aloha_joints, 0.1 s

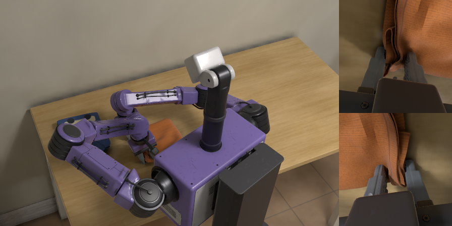R joints 68 16 106 87 -61 -138 -46, 485 -36 17, -5 -16 -99, 25 95 -17, 30. L joints 112 23 60 119 -62 -60 88, 357 -2 18, -4 -19 -98, -25 -95 20, 31. Torso joints 669. Base. Camera -578 781 1466, 51 -49 -70, -67 -74 3
[1.957, 0.397, 1.040, 2.084, -1.076, -1.041, 1.541, 0.33, 1.186, 0.271, 1.856, 1.518, -1.058, -2.411, -0.805, 0.32, 0.669, 0.000, 0.000, 0.000]

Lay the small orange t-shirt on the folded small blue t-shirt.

[1.931, 0.419, 1.045, 2.083, -1.084, -1.010, 1.509, 0.26, 1.208, 0.263, 1.824, 1.496, -1.026, -2.434, -0.786, 0.27, 0.668, 0.000, 0.000, 0.000]
